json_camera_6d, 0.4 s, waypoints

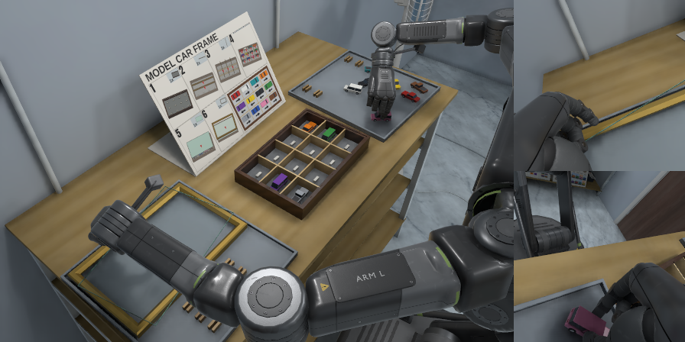R 372 -172 1329, 2 70 71, -7 71 -70, 6, tips 15 30 124, 16 59 125, 6 44 71, -10 40 63, -21 40 56. L -269 136 960, 19 49 85, 82 39 -41, 55, tips 15 1 124, 15 -94 125, 6 -44 74, -10 -40 66, -22 -39 60. Base. Camera 868, -1 -71 -71
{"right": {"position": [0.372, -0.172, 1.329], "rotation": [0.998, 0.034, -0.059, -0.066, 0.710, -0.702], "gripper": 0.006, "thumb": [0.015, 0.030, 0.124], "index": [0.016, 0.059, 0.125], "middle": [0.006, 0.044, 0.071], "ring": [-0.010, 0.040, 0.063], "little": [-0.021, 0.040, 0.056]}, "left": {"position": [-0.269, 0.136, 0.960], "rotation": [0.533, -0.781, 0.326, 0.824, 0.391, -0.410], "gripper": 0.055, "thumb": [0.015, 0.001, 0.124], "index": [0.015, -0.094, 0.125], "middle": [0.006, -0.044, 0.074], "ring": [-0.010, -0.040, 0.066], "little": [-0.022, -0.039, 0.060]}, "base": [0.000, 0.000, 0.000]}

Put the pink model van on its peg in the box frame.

{"right": {"position": [0.339, -0.188, 1.298], "rotation": [0.942, 0.230, -0.246, -0.336, 0.672, -0.659], "gripper": 0.000, "thumb": [0.016, 0.044, 0.120], "index": [0.018, 0.046, 0.120], "middle": [0.006, 0.044, 0.066], "ring": [-0.010, 0.040, 0.058], "little": [-0.021, 0.040, 0.053]}, "left": {"position": [-0.269, 0.136, 0.960], "rotation": [0.533, -0.781, 0.326, 0.824, 0.391, -0.410], "gripper": 0.055, "thumb": [0.015, 0.001, 0.125], "index": [0.015, -0.095, 0.126], "middle": [0.006, -0.043, 0.073], "ring": [-0.010, -0.040, 0.066], "little": [-0.021, -0.039, 0.060]}, "base": [0.000, 0.000, 0.000]}
